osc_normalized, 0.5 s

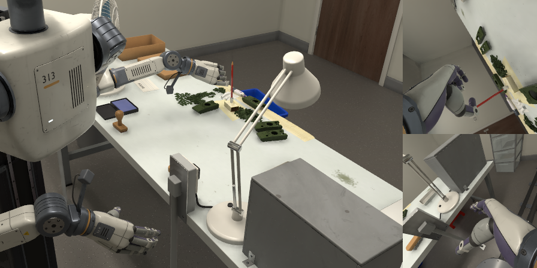R 313 -5 104, -4 86 -52, 98 -8 -20, 96, tips 15 -12 123, 21 106 124, 4 106 125, -13 107 122, -28 104 102. L 182 772 157, 17 90 -40, -98 20 4, 27, tips 16 -17 106, 16 -76 107, 6 -43 74, -10 -40 66, -22 -39 60. Base. Camera 806 -723 870, -36 78 -51, 90 44 4

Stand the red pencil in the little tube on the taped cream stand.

done
